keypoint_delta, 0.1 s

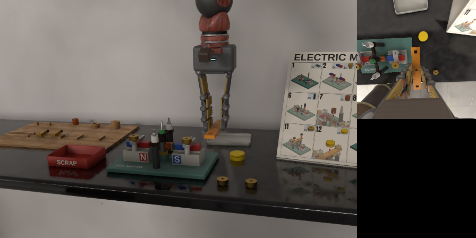R 77 245 888, -1 100 0, 95 1 -30, 23. Camera 376, -1 26 97, 100 5 0

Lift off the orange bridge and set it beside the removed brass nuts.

R542520478508500497499499500
